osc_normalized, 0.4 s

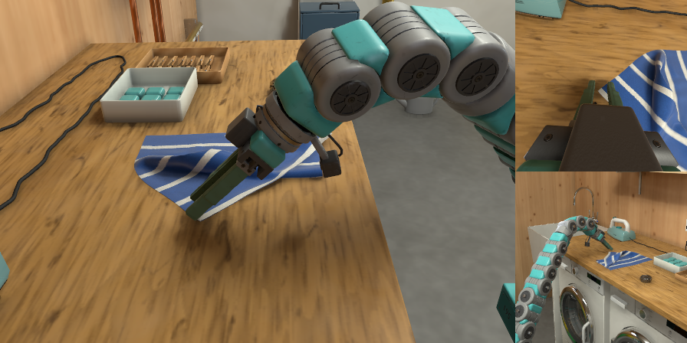R 751 244 929, 71 0 -71, 0 -100 0, 23. Camera 641 753 1269, 6 -86 -50, -100 -5 -3

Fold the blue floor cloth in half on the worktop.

[-0.007, -0.006, -0.087, 0.004, 0.042, -0.010, 0.42]
